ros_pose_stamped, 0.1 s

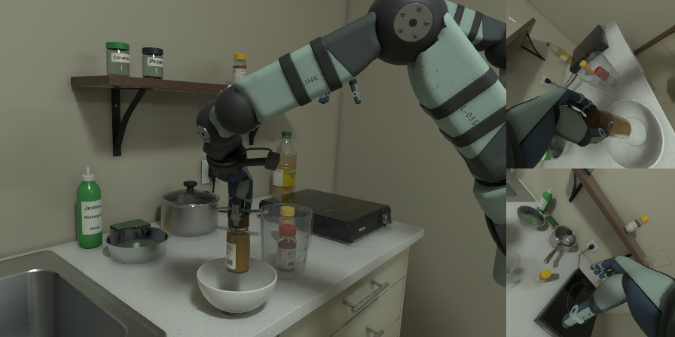R 522 -57 1308, 0 0 -100, 100 0 0, 81, tips 13 -10 103, 18 89 104, 3 89 105, -11 90 102. L 491 321 1084, 0 0 -100, -50 87 0, 33, tips 12 -15 104, 17 -60 105, 3 -61 105, -10 -54 102. Camera 31 805 1290, 66 -73 -17, -74 -67 4
right_pose: {position: {x: 0.5224, y: -0.0574, z: 1.3080}, orientation: {x: -0.707, y: -0.707, z: 0.001, w: 0.000}}
right_gripper: {position: 0.0806}
right_thumb: {thumb_x: 0.0125, thumb_y: -0.0103, thumb_z: 0.1033}
right_index: {index_x: 0.0178, index_y: 0.0890, index_z: 0.1043}
right_middle: {middle_x: 0.0033, middle_y: 0.0895, middle_z: 0.1053}
right_ring: {ring_x: -0.0106, ring_y: 0.0899, ring_z: 0.1022}
left_pose: {position: {x: 0.4915, y: 0.3205, z: 1.0839}, orientation: {x: 0.257, y: -0.966, z: -0.001, w: 0.002}}
left_gripper: {position: 0.0329}
left_thumb: {thumb_x: 0.0123, thumb_y: -0.0151, thumb_z: 0.1044}
left_index: {index_x: 0.0174, index_y: -0.0602, index_z: 0.1053}
left_middle: {middle_x: 0.0032, middle_y: -0.0612, middle_z: 0.1054}
left_ring: {ring_x: -0.0104, ring_y: -0.0545, ring_z: 0.1023}

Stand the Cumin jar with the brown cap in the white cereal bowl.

right_pose: {position: {x: 0.5226, y: -0.0574, z: 1.3080}, orientation: {x: -0.707, y: -0.707, z: 0.001, w: 0.000}}
left_pose: {position: {x: 0.4913, y: 0.3208, z: 1.0526}, orientation: {x: 0.261, y: -0.965, z: 0.004, w: 0.002}}
left_gripper: {position: 0.0181}
left_thumb: {thumb_x: 0.0127, thumb_y: -0.0248, thumb_z: 0.1030}
left_index: {index_x: 0.0173, index_y: -0.0557, index_z: 0.1043}
left_middle: {middle_x: 0.0039, middle_y: -0.0561, middle_z: 0.1045}
left_ring: {ring_x: -0.0104, ring_y: -0.0544, ring_z: 0.1023}
